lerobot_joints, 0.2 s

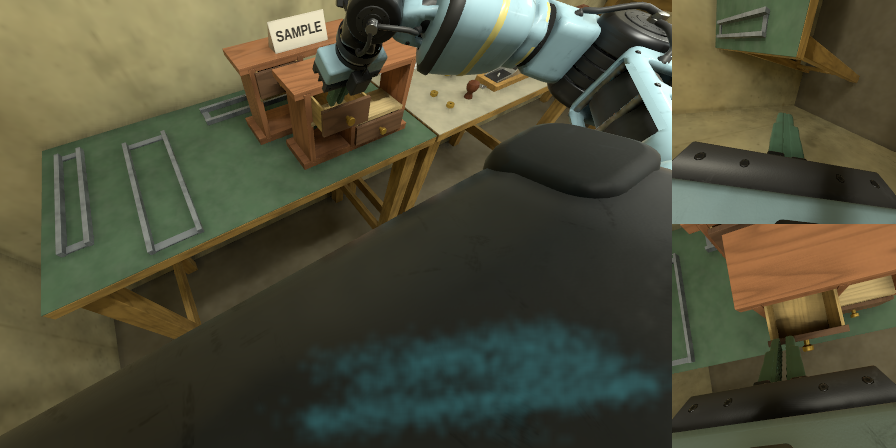R joints 104 58 -79 110 -111 81 53, 548 -300 233, 48 0 -88, -2 -100 -1, 7. L joints 32 104 -47 117 53 -14 139, 435 497 116, 71 -11 -70, -70 1 -71, 0. Torso joints 481. Base. Head -32 57. Camera 120 -37 539, 46 -29 -84, -53 -85 0
{"right_j1.pos": 103.6, "right_j2.pos": 58.1, "right_j3.pos": -79.3, "right_j4.pos": 109.6, "right_j5.pos": -111.0, "right_j6.pos": 80.5, "right_j7.pos": 53.1, "right_grip.pos": 7, "left_j1.pos": 31.8, "left_j2.pos": 103.7, "left_j3.pos": -47.3, "left_j4.pos": 117.1, "left_j5.pos": 52.6, "left_j6.pos": -13.9, "left_j7.pos": 138.6, "left_grip.pos": 0, "t1.pos": 480.5, "forward.pos": 0.0, "left.pos": 0.0, "turn_left.pos": 0.0, "pan.pos": -31.8, "tilt.pos": 57.1}

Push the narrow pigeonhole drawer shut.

{"right_j1.pos": 103.2, "right_j2.pos": 65.8, "right_j3.pos": -81.9, "right_j4.pos": 118.6, "right_j5.pos": -114.4, "right_j6.pos": 76.6, "right_j7.pos": 56.1, "right_grip.pos": 0, "left_j1.pos": 31.9, "left_j2.pos": 104.0, "left_j3.pos": -47.0, "left_j4.pos": 117.2, "left_j5.pos": 52.9, "left_j6.pos": -13.9, "left_j7.pos": 138.6, "left_grip.pos": 0, "t1.pos": 478.8, "forward.pos": 0.0, "left.pos": -0.1, "turn_left.pos": 0.0, "pan.pos": -31.7, "tilt.pos": 57.1}
